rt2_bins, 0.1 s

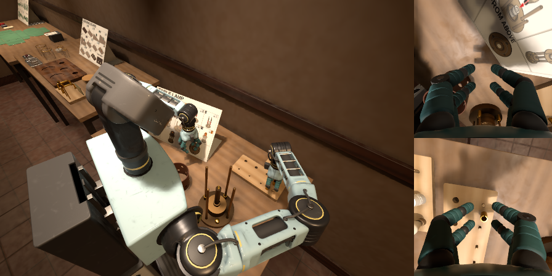R 555 -140 79, 7 -16 -99, -92 -39 0, 30, tips 18 -23 131, 19 23 131, -19 23 131, -19 -23 131. L 337 240 121, 0 0 -100, 97 -23 0, 25, tips 18 21 131, 19 -21 131, -19 -21 131, -19 21 131. Base. Camera 22 -312 857, 42 55 -72, 81 -59 2

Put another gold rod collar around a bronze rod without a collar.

0 128 128 128 128 128 128 187 128 128 128 128 128 128 128 128 128 128 128 128 128 128 128 128 128 128 197 128 128 128 128 128 128 128 128 128 128 128 128 128 128 128
